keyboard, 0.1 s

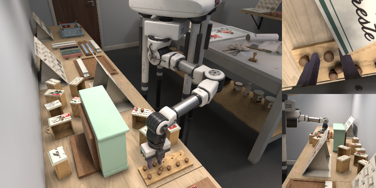R 56 687 513, 0 100 0, 90 0 45, 36. Base. Camera 718, 0 55 83, 100 0 0

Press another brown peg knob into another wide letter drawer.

> x36
